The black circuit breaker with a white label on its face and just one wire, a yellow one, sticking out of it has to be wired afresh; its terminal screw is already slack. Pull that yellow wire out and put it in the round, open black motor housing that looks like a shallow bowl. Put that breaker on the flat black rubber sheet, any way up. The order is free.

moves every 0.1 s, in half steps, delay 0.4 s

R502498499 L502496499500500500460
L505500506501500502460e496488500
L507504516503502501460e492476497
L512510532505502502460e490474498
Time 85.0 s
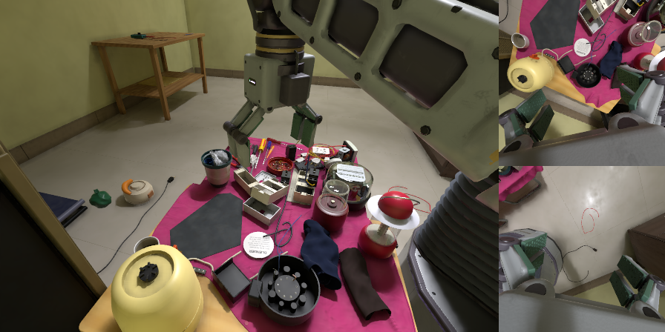C535 R709546466500600500587500549112e799495422 L508550333500600500587500549112e557518249

L517514543508502503469e490488507
L525520555511504504500e492502512
L531526567515506504500e492502512
L533532577516506506500
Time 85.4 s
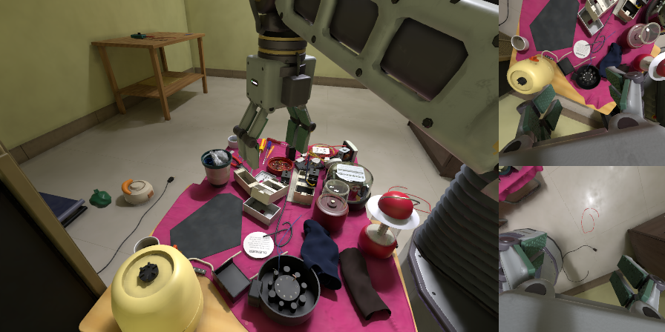C535 R709546466500600500587500549112e799495422 L509551336500600501588500548076e557516249

L535534581516506506500
L535530577516506506500
L533526573516506506500
L531522567516506506500
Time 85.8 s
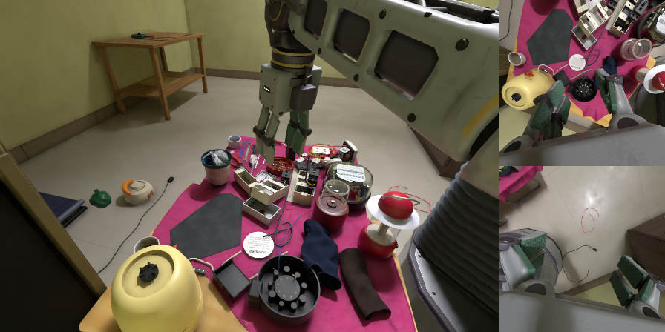C535 R709546466500600500587500549112e799495422 L514556348497600509589499546055e555515251

L526518556513504505500
L521514547512504503500e485478520
L519512542512504501500e494514520
L521516547511504504500e503554525
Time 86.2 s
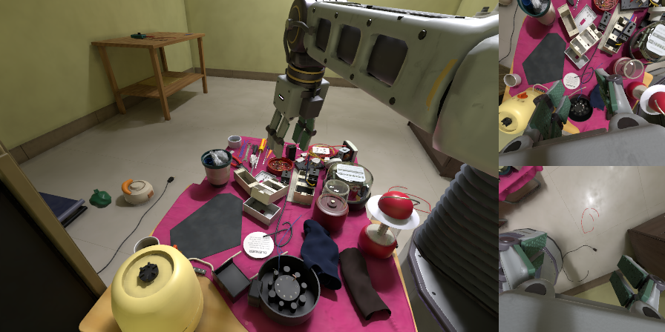C535 R709546466500600500587500549112e799495422 L521563364493598518591498542055e550509255

L526520556512504503500
L528522566513504505500
L530528572513506505500
L533532577516506506500
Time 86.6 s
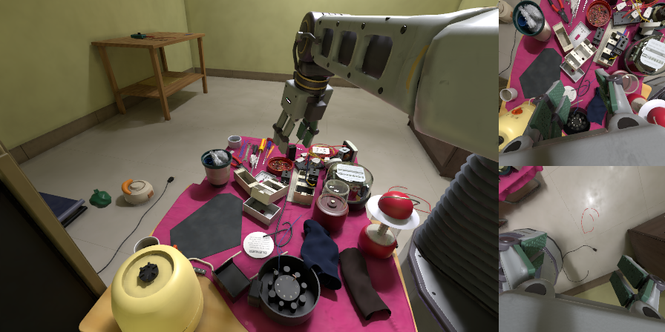C535 R709546466500600500587500549112e799495422 L525567374492596526592498539055e547506260

L533532577516506506500
L533530577517506508500
L535528577517506508500
L535528577516506506500
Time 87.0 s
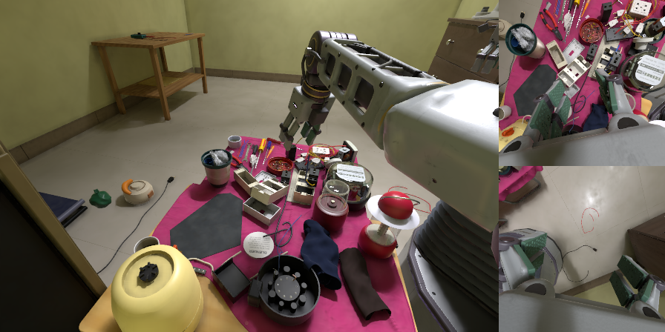C535 R709546466500600500587500549112e799495422 L530572387490594533593497536055e549521268

L535526577516506506500
L535528577516506506500
L533530577516506506500
L532532580516504506500
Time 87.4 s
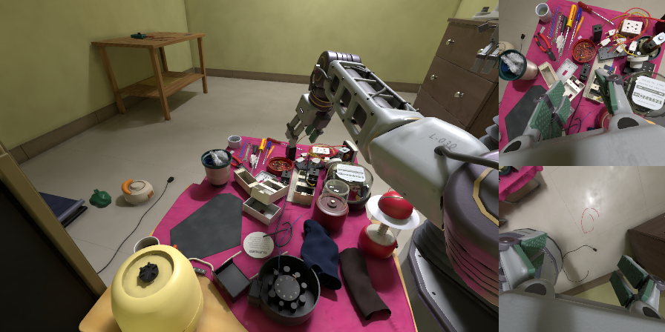C535 R709546466500600500587500549112e799495422 L538580405487589544595498531055e553534278

L532532580516504506500
L533530577516506506500
L527526565516506506500
L521520552513504505500
